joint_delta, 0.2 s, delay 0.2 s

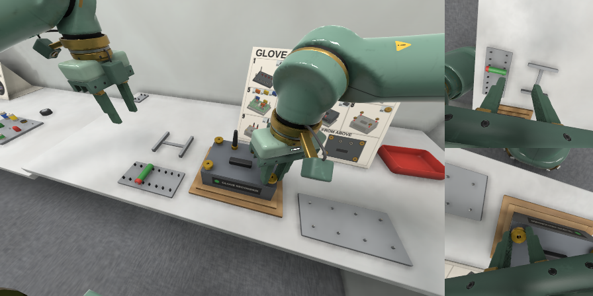R joints 133 19 -99 111 -97 98 -151, 444 -31 915, -1 0 -100, -49 87 1, 23. L joints 136 66 -92 108 162 -139 8, 479 342 992, 0 0 -100, 100 0 0, 45. Torso joints 154. Base. Camera 235 22 1187, 68 19 -70, 27 -96 0

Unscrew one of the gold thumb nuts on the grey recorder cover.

R500500500499501500499515 B500500500
